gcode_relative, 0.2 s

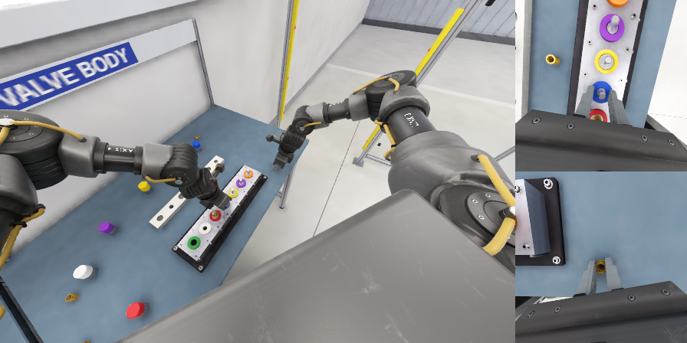R 545 -326 18, 19 19 -96, 71 -71 0, 16. L 443 -41 72, 14 -24 -96, -86 -50 0, 26. Base. Camera 117 -32 658, 54 -26 -80, -43 -90 0

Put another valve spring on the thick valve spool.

T1 G91 G1 X-0.4 Y0.2 Z0.9 A0.0 B0.0 C0.0 S0.0
T2 G91 G1 X-0.1 Y-0.3 Z0.8
